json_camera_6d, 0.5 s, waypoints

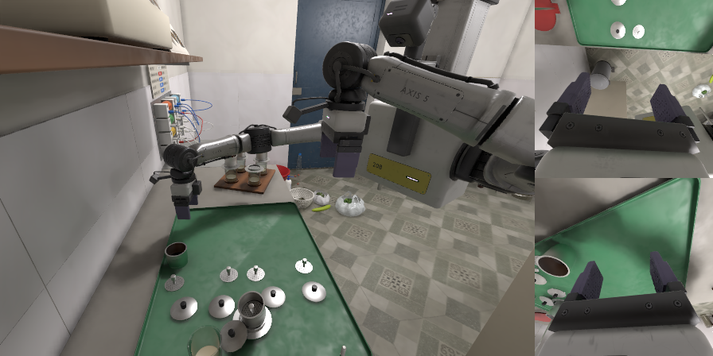R -255 97 786, -2 90 43, 2 -43 90, 74. L 139 -36 495, -2 90 43, -4 -43 90, 94. Base. Camera 1329, 2 -90 -43
{"right": {"position": [-0.255, 0.097, 0.786], "rotation": [-1.000, -0.021, 0.007, 0.015, -0.430, 0.903], "gripper": 0.074}, "left": {"position": [0.139, -0.036, 0.495], "rotation": [-0.999, -0.005, -0.043, -0.036, -0.431, 0.902], "gripper": 0.094}, "base": [0.000, 0.000, 0.000]}

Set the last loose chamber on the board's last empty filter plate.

{"right": {"position": [-0.256, 0.097, 0.784], "rotation": [-1.000, -0.022, 0.006, 0.015, -0.430, 0.903], "gripper": 0.074}, "left": {"position": [0.138, -0.036, 0.493], "rotation": [-0.999, -0.005, -0.043, -0.036, -0.430, 0.902], "gripper": 0.094}, "base": [0.027, -0.012, 0.182]}
